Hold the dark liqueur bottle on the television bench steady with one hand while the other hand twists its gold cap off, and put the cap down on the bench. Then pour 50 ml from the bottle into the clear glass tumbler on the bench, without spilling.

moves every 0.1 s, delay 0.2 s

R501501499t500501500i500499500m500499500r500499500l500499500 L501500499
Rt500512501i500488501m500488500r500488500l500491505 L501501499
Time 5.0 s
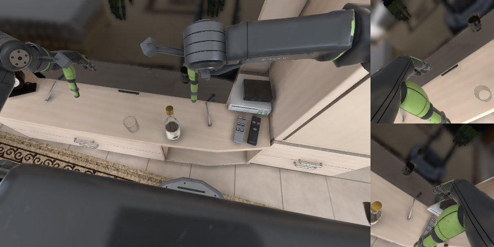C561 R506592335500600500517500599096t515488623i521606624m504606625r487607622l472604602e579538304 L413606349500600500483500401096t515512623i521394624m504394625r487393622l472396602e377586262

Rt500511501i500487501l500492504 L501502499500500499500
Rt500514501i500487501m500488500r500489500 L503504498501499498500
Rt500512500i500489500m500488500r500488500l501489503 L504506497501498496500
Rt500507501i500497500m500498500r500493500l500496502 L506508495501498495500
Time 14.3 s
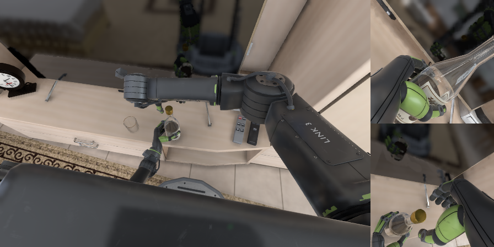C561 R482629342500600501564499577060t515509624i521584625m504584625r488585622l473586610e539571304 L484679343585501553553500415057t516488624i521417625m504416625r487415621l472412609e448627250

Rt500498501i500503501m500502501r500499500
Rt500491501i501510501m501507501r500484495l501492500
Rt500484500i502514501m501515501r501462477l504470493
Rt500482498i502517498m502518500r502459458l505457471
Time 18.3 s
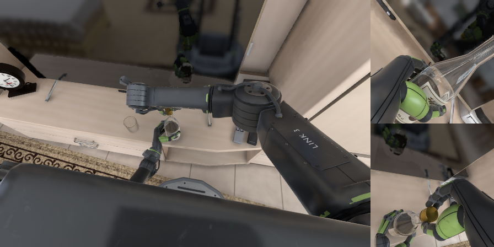C561 R481639342500600500568500574027t515524624i524565626m506567625r490540566l479539560e535576302 L484679343585501553553500415057t516489624i522417625m504417625r488416622l472410609e448627250

Rt503532488i498484494m499485493l501500497
Rt504535485i497482493m499483492r500500497 Lt501446480r501508499l501503501
Rr500500497l501501498
Rr500500497l500500498
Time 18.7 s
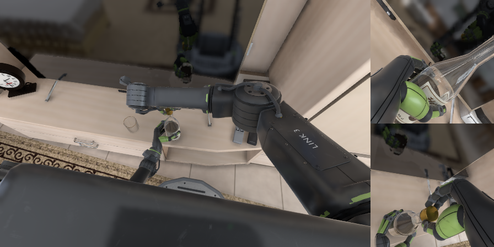C561 R481639342500600500568500574023t516527624i525564625m505565625r490540563l479539557e535576302 L484679343585501553553500415057t516489624i522417625m504417625r488416622l473410609e448627250

Rr500500497l500500498
Rr500500497l500500498
hold
Rr500501498l500501498e498489504
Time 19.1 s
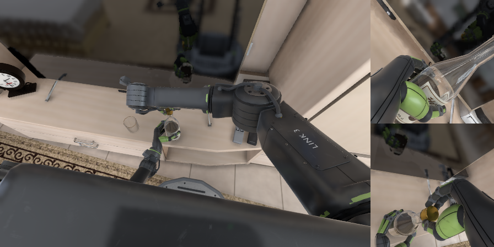C561 R481639342500600500567500574022t516527624i524564625m505565625r491540559l479540554e535576302 L484679343585501553553500415057t515489624i522417625m504417625r488415622l473410609e448627250

Re497481506
Re494474507
Rr499501499l500501499e492472506
Re490473505
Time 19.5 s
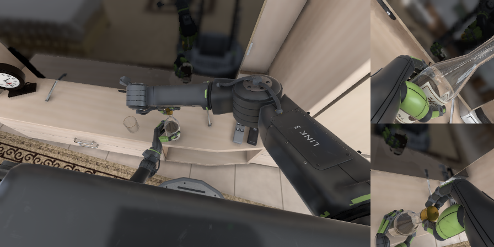C561 R481639342500600500567500574022t516527624i524564625m505565625r491541558l479541552e534569303 L484679343585501553553500415057t515489624i522417625m504417625r488415622l473410609e448627250

R500500500500499500500
R501500499500498500500t503533486r500501499
R501500499500494500500t503534486i496481493m501483492l500500499
R501500500500491500500r500501499
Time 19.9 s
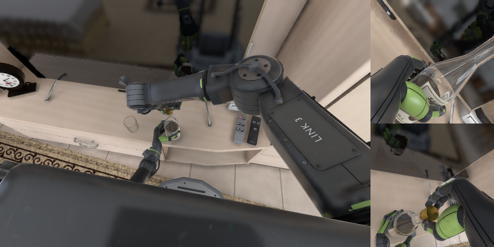C561 R481639342500600501566500575022t516527624i524564625m505565625r490541557l478542552e532562305 L484679343585501553553500415057t515489624i522417625m504417625r488415622l473410609e448627250

R500501500500487500500r500501499
R500501500500484500500t502538482i498478491m500481491
R500501499500483500500t502543478i498476489m499479489
R501501500500483500500t502546474i497474488m499477488 L501502500500500500500
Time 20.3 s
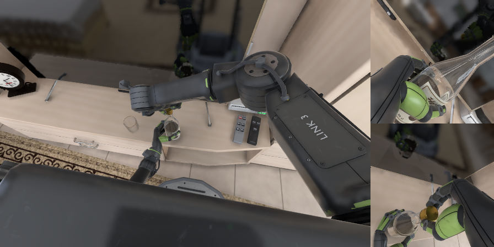C561 R481639342500600501552499585023t519527624i523564625m506564625r490543556l478542551e536560306 L484679343585501553553500415057t515489624i522417625m504417625r488415622l473410609e448627250

R500501500500482501500t500546475
R501500500500482501500
R501500499500482500500t498539481i499477491m506480490
R501500499500482500500t495533485i500479492m507483492
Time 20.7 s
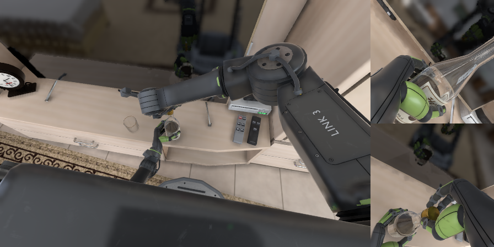C561 R481639342500600501528500596019t521530623i520564625m499562624r490543556l478542551e542557307 L484679343585501553553500415057t515489624i522417625m504417625r488415622l473410609e448627250

R500500499500482500500t493537481i499476490m506482490
R500500500500482500500t493540478i496476489m505478487
R501501500499481500500t493541476
R503502499499482500500t504531480i499484493m499480490 Lt504444480i498527494m500515497r500508499l498504501
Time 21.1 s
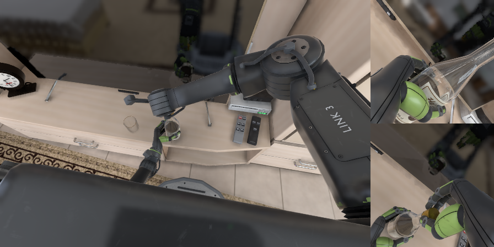C561 R480639342500600501502499600000t518544619i520552621m506557622r490543556l478542551e546554308 L485679343585501553553501415057t513491624i522419625m505418625r488416621l474409609e449627250

R503502499500483500500t506528483m499485494
R503502499500483500500i500481492
R503502499499482500500t498488508i500502503m500510505r500498511l501497509 Lt506443480m500514497l497505502
R503502499499482500500t499485510i499503504
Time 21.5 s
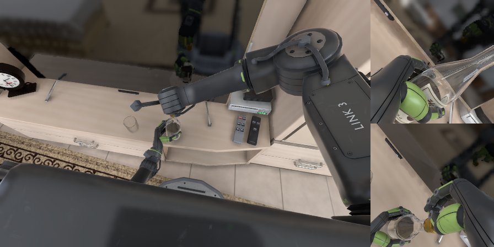C561 R480639342500600501475499597000t516555614i525551622m505550620r490543556l478542551e552552309 L485679343585501553553502415057t512491624i522420625m505418625r488416621l474409608e449627250

R502503499500488500500t499487509i500500502
Rt499490507i499494500
Rt501504499i497489496m500491497r500500499l500501499 Lt507444480
R500501500500500500500t504522486i494479490m499480491r500500497l501500498 L500502500500500500500
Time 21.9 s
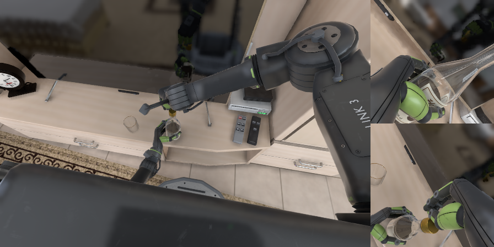C561 R480638342500600501458499591000t516553620i525556627m506561625r490541566l479539560e554550309 L485679343585501553553502415057t513491624i522419625m505418625r488416621l473410609e449627250

Rt507534472i491471484m499473485l501500497
Ri493474485m500477486r500500497l501500497
Rt507527478i494479488m502483490r500500497
R501501499t507523481r500500497l500500497
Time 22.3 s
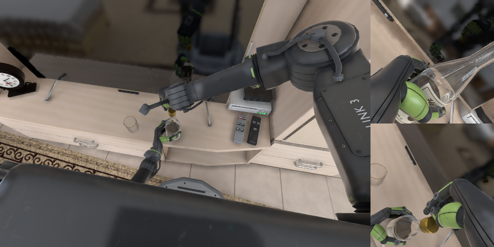C561 R480638342500600501458499591000t515562615i523546623m504549621r490541563l479539557e554550309 L485679343585502553553503415057t514490624i521419625m504418625r488416621l472410609e449627249

Rt505520485i496484490m499487492r500500497l500500498
R500501501t503515491i497488492m500491494r500500497l500501498 Lt507444480i499528494r499508499
R499501502t501509496i498492494m499494496r500501497l500501498e501505500
R498500504t499502501i501495496m499499499l500501498e502508500
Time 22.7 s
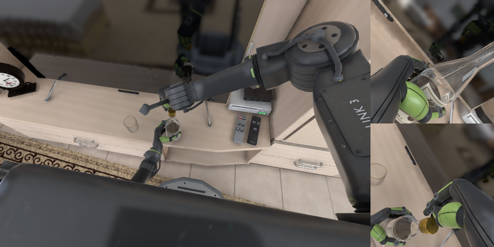C561 R480638343500600501458499591000t516562616i522546622m506548621r490540560l479539554e554550309 L485679343585502553553503415057t514490624i521419625m504418625r488416621l472410609e449627250

R498498506t498494504i501499498m499504501r500501497l500501498e501506500
R498497506t498485508i502506502m501507503l500501498e501502500
R499497505t497481508i502507502m501508503r499501498e501504500
R500497503r499501500l500501500e503504500
